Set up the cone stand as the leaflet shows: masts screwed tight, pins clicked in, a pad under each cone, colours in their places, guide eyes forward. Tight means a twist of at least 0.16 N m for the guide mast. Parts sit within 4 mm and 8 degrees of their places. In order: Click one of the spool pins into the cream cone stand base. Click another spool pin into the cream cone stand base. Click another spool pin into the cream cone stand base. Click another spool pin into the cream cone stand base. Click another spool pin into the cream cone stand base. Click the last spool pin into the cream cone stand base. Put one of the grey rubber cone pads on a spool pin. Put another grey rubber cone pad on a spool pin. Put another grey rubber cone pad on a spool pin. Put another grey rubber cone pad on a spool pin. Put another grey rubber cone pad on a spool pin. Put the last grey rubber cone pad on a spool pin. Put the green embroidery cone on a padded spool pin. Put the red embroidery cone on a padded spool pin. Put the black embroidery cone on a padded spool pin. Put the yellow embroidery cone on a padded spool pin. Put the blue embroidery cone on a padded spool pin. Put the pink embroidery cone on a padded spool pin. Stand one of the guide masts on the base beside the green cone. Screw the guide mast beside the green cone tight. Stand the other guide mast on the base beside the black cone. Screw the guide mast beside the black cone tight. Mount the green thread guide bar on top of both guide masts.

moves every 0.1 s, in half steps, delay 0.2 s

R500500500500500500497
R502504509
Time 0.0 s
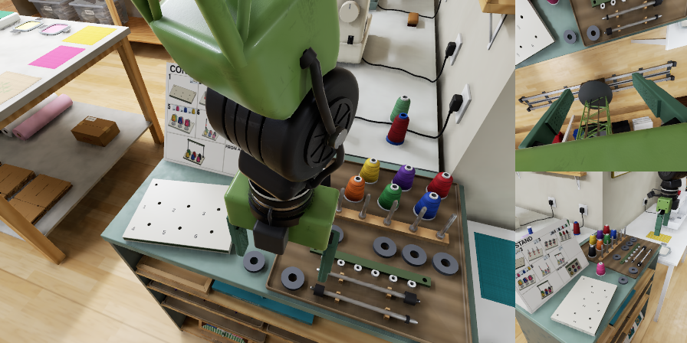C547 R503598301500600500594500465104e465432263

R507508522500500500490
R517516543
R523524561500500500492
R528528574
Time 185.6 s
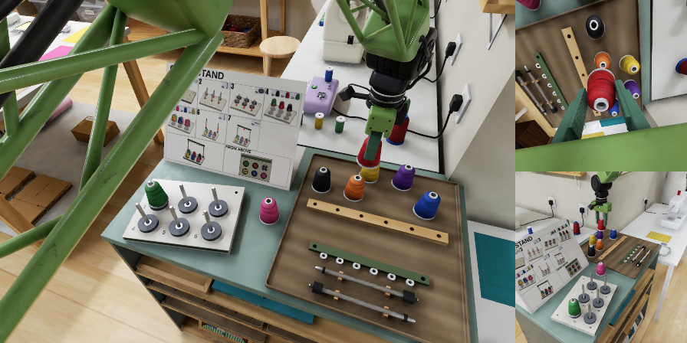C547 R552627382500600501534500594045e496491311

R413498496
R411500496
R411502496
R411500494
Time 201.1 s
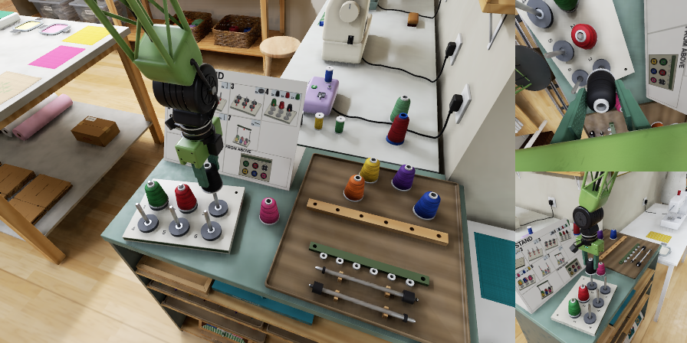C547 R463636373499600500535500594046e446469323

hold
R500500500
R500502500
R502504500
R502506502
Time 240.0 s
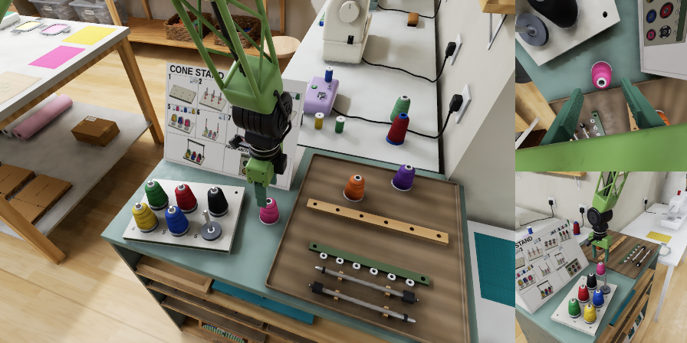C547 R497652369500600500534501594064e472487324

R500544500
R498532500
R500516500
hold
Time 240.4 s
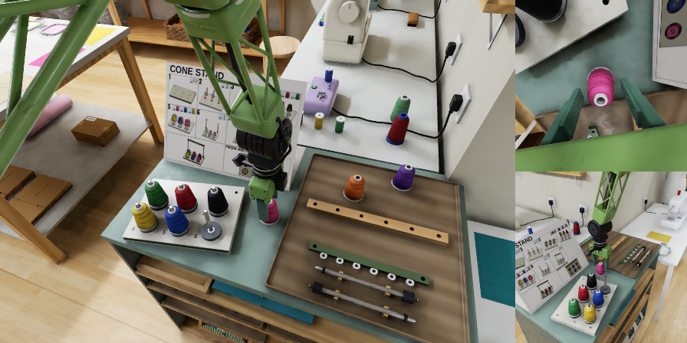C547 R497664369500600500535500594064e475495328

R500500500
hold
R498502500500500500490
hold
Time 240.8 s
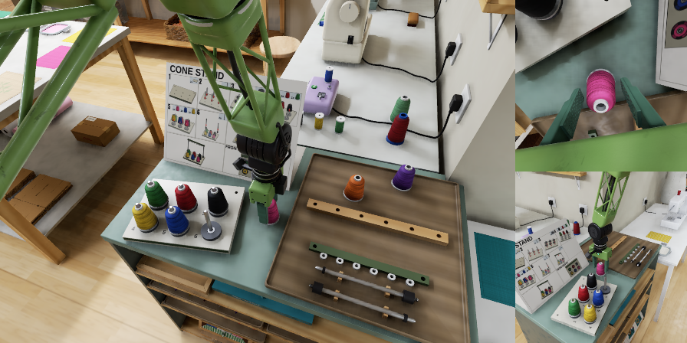C547 R497665370500600500535500594064e475496329

R500500498
hold
R500498500500500500483
hold
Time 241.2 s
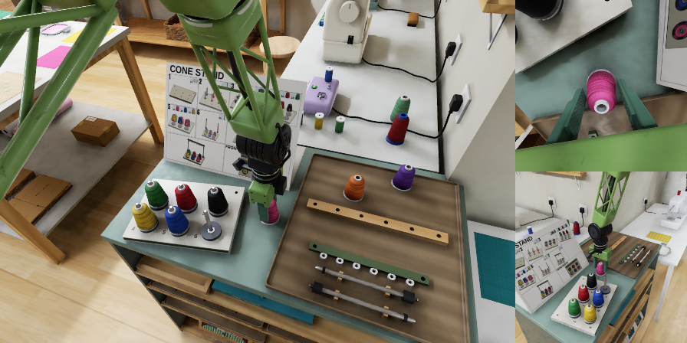C547 R497665369500600500535500594052e475496329

R500500500
hold
hold
R500500500500500500492
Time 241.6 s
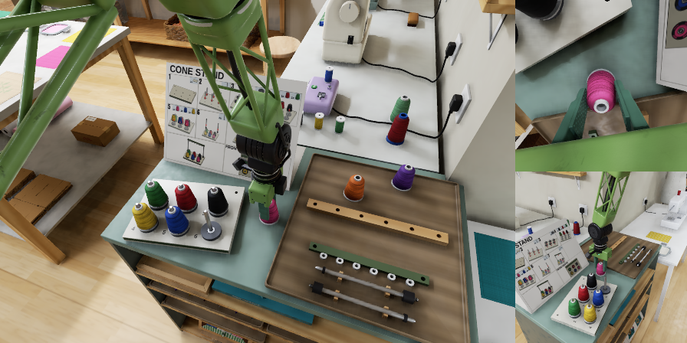C547 R497665369500600500535500594043e475496329

hold
hold
R500488500
R500474500
R500456500
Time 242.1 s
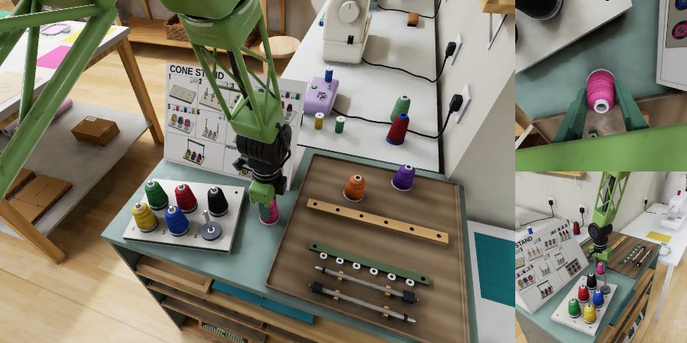C547 R497665369500600500535500594043e474495328

R500444500
R500430498
R500420498
R500414498
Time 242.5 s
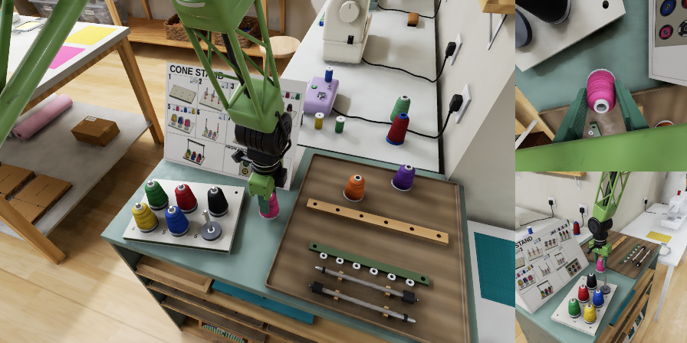C547 R497655369500600500535500594043e472486324

R496414499
R488420497
R479432493
R462452487
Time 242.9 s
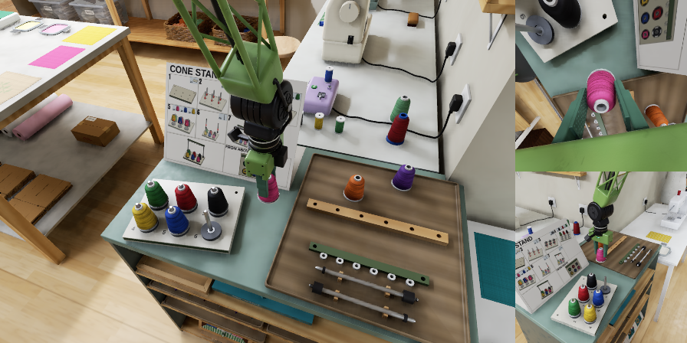C547 R496637369500600500535500594043e467472316

R447470482
R430488474
R421496468
R417498467
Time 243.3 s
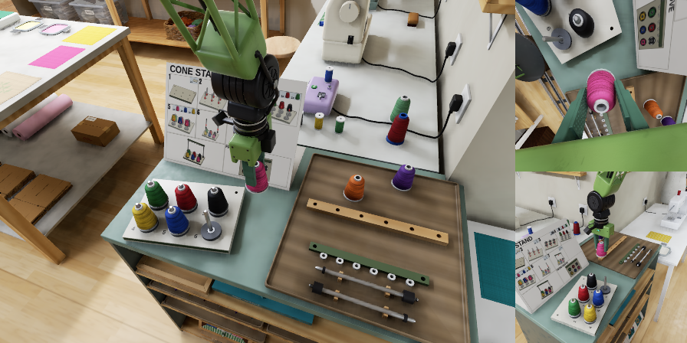C547 R487628366500600500535500594043e459464313

R414498470
R416500471
R424506474
R449520482500500502500
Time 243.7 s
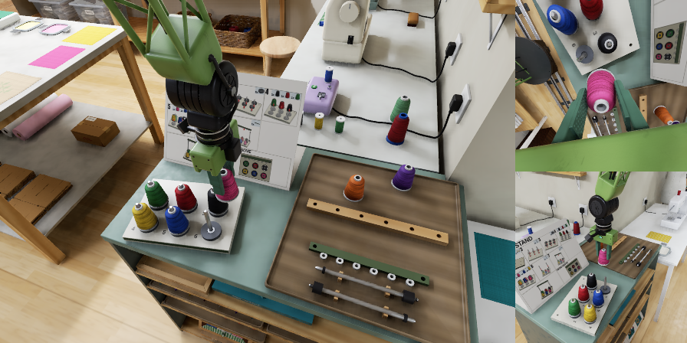C547 R469627359500600500535500594043e449459313

R475534492
R494540499
R498532500
R500516500
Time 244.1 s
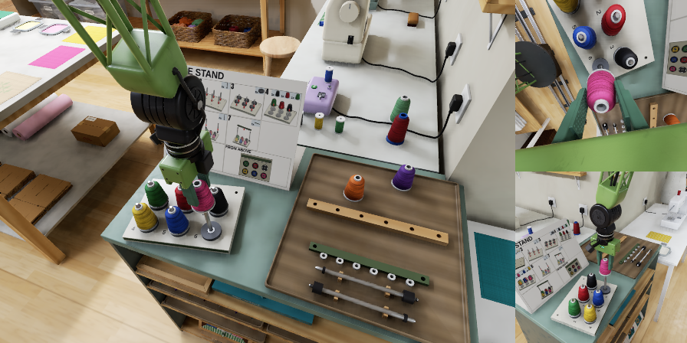C547 R460633356500600500535500594043e446462317

R500504500
hold
hold
hold
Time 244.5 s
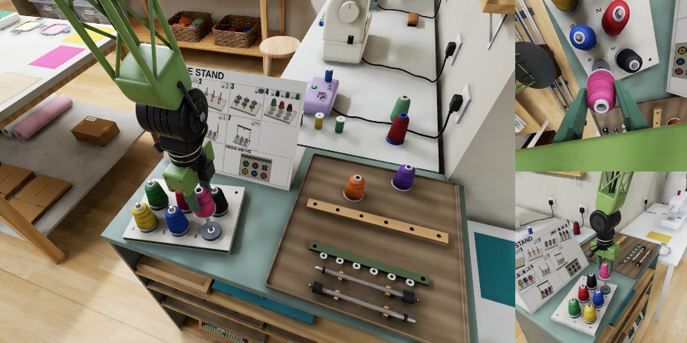C547 R460636356499600500535500594043e446464318

R500502500
R500504500
R502506500
R502508498
R500510498
R500512500
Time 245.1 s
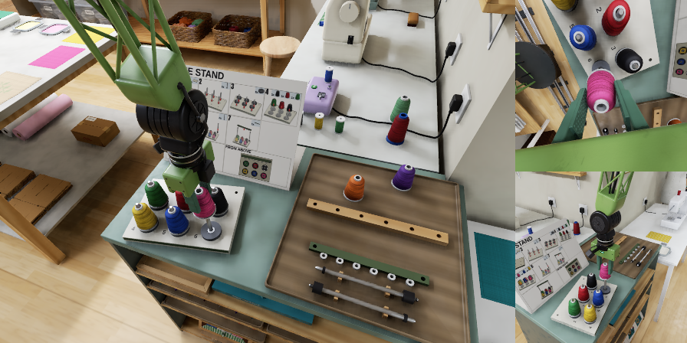C547 R460637356500600500535500594043e447465319

R500512500
R500510500
R500510500
R500510500
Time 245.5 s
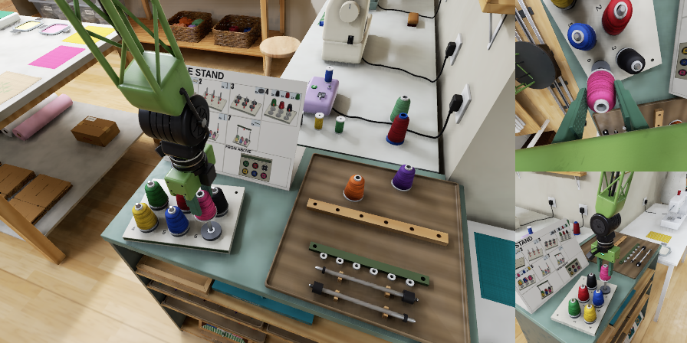C547 R460639356499600500535500594043e448467320

R500512500
R498510500
R498510500
R498512498
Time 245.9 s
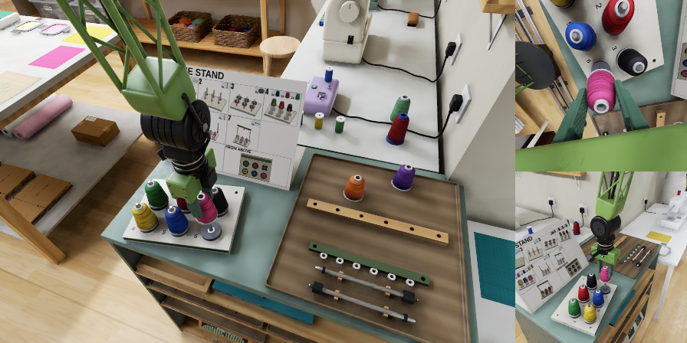C547 R460642356499600500535500594043e448468321

R500512498
R500512500
R500510502
R500510502
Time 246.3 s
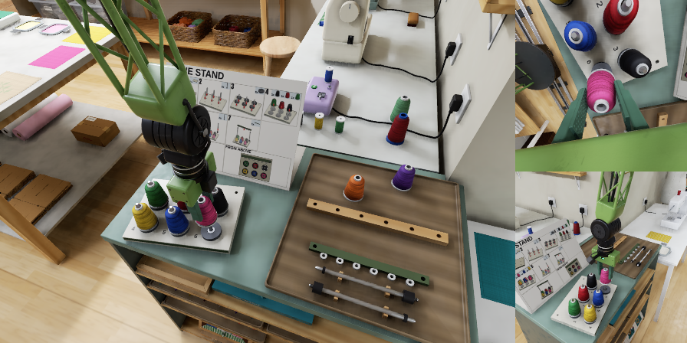C547 R460644355499600500535500594043e449470323

R500510500
R500512500
R502512500
R502512500
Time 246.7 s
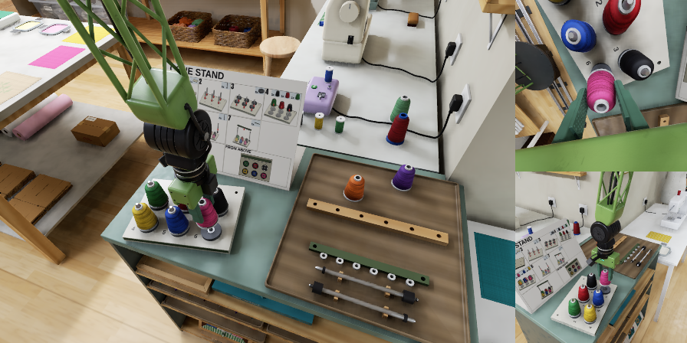C547 R460646355499600500535500594043e449472324

R500510500
R500510500
R500512500
R500512500
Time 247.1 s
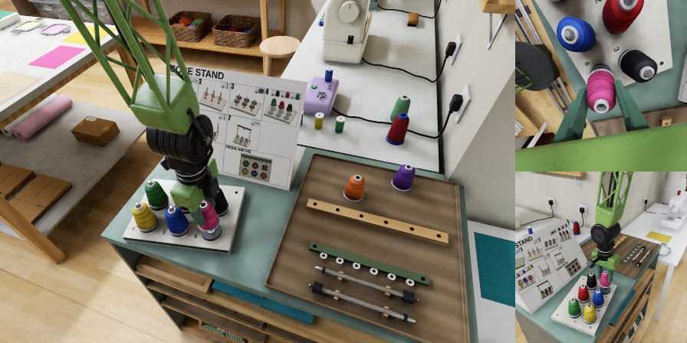C547 R460649356499600500535500594043e450474326

R500510500
R500510498
R500512498
R500512500
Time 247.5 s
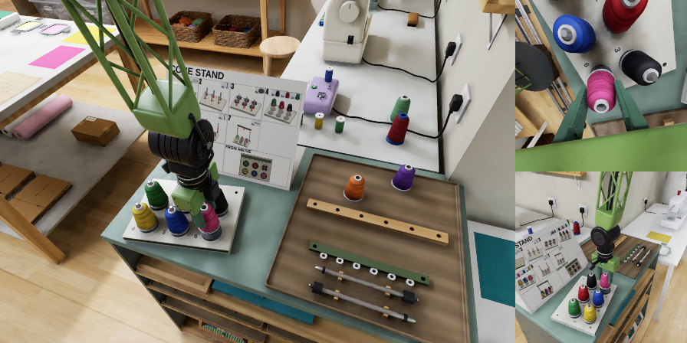C547 R460652355500600500535500594043e450476327

R500512500
R500512500
R500512500
R500510500
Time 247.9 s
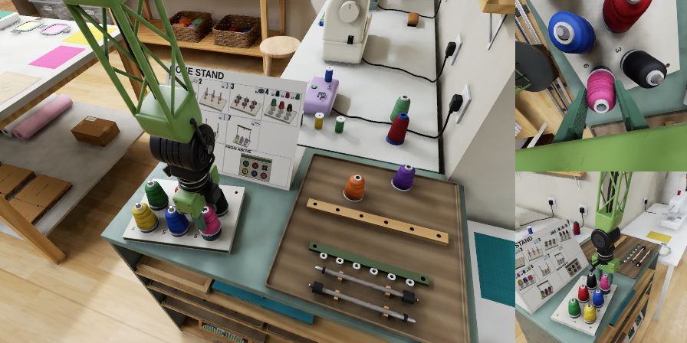C547 R460654355499600500535500594043e451479329

R500510500
R500512500
R500512500
R500512500
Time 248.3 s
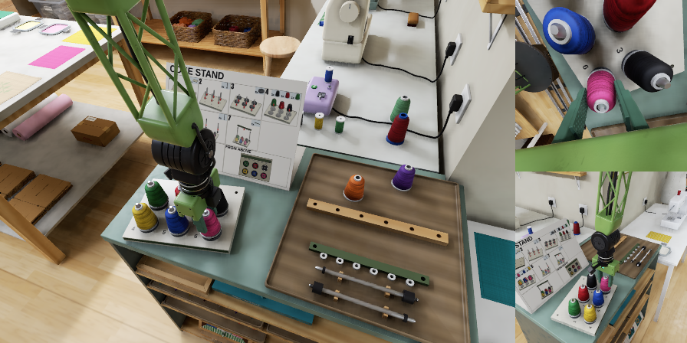C547 R460657355499600500535500594043e451481330

R500500500
hold
hold
hold
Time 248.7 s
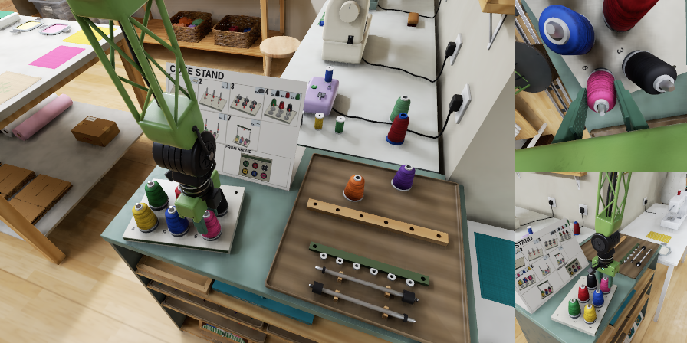C547 R460657355500600500535500594043e451481330

hold
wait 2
R500500500500500500514
R500500500500500500511
hold
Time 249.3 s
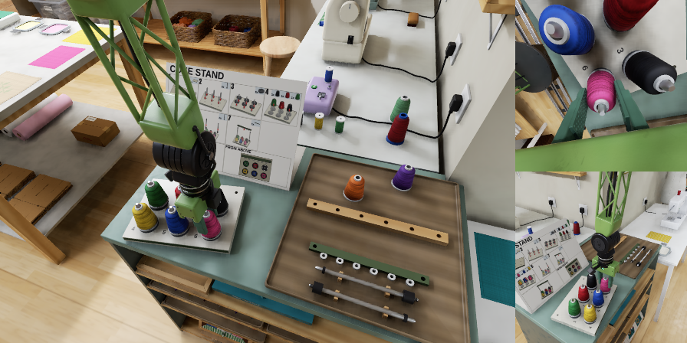C547 R460657355499600500535500594047e451481330

hold
hold
hold
R500488502
R500472502
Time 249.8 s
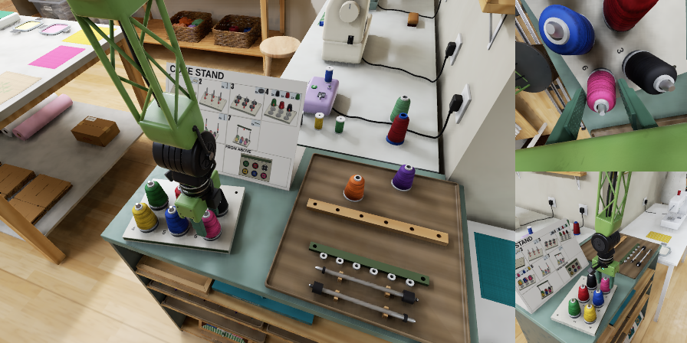C547 R460657355499600500535500594054e451481330

R500454500
R502444498
R507434497
R513430495500500498496
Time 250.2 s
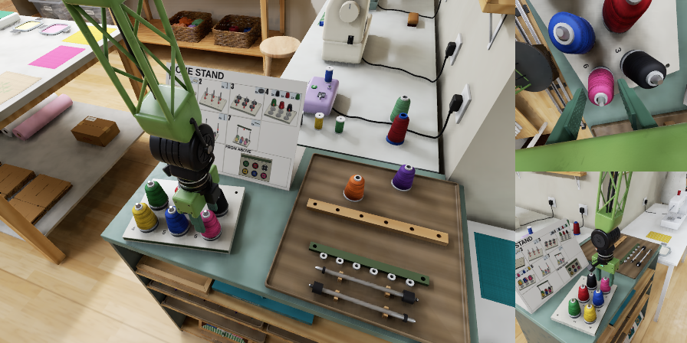C547 R460650355500600500535500594054e450474325

R529446488497500493500
R545470482494500488500
R558486478493500484496
R566494472494502482500
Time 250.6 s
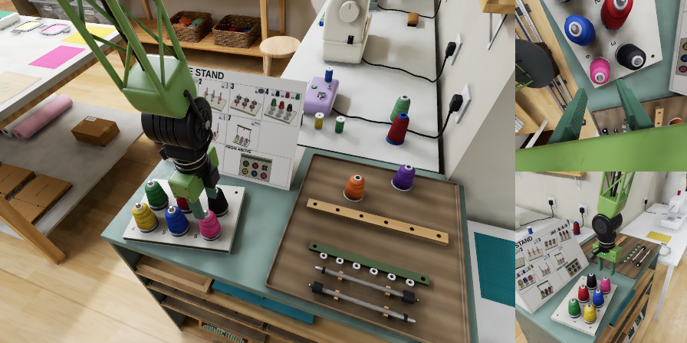C547 R465638354503600499534500594050e449465318

R573500469492502482496
R579504469492500480500
R584502466491500477496
R590500463491500477500
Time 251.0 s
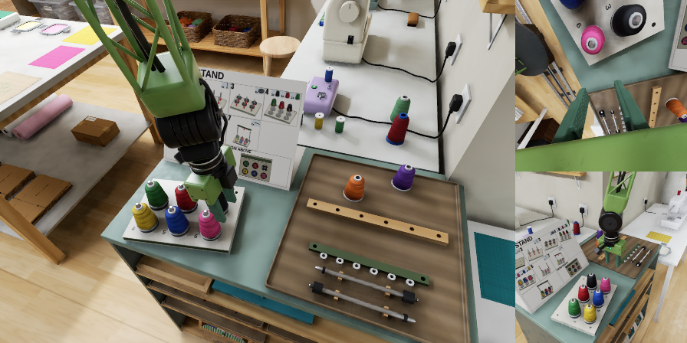C547 R479637348515599494535500594042e455465316

R599502463491500475496
R599506461491500475500
R595508462491500475497
R592518464491502475500
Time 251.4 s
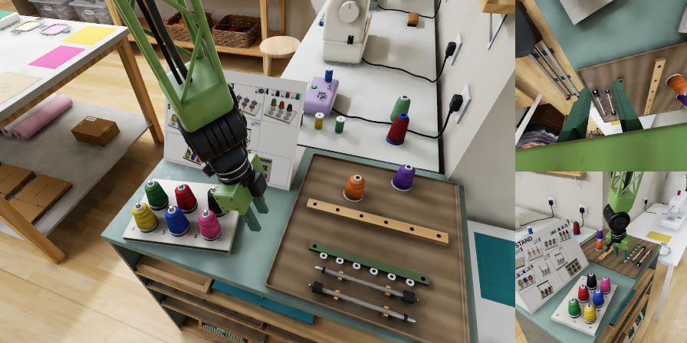C547 R501637339533594487535500594034e464468314

R590528465491502475497
R588534467489500475500
R586536466489500475497
R585538468491500475500
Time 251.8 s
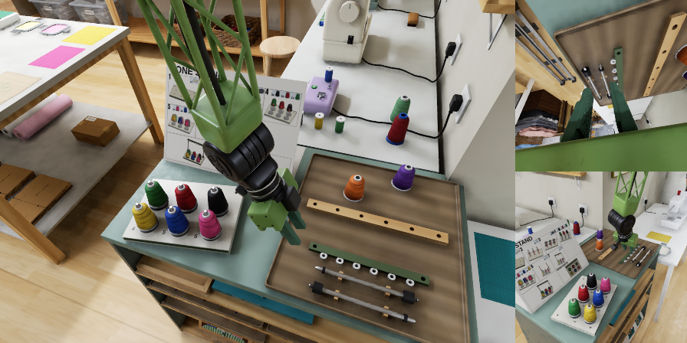C547 R518642332546587482536500593028e474477316

R586538466491500475497
R579540467493500478500
R570544473492500482500
R550550481495500487500
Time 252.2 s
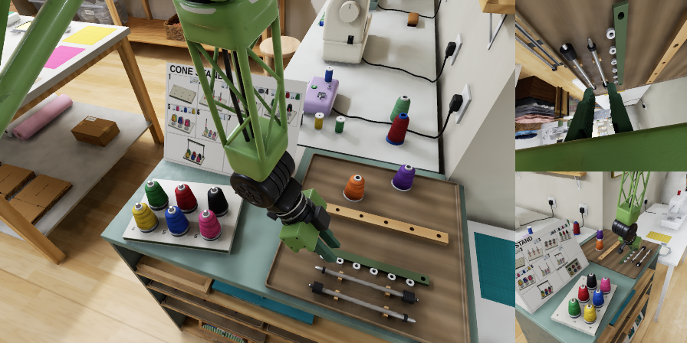C547 R537649325560576477536500593022e485490318

R529556490
R514550493498500498500
R508540494
R503526497
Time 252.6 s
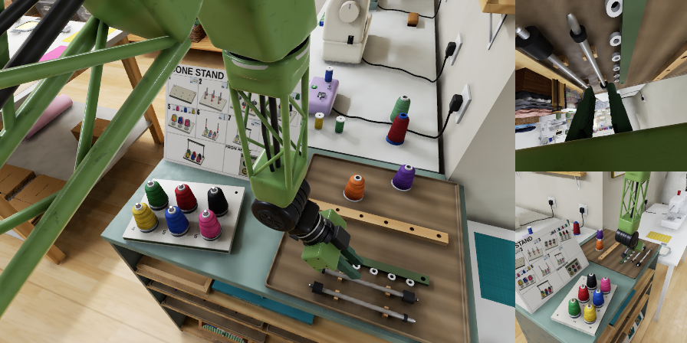C547 R546661322566571474536500593022e493502321

R502510498
hold
hold
R500500502500500500503
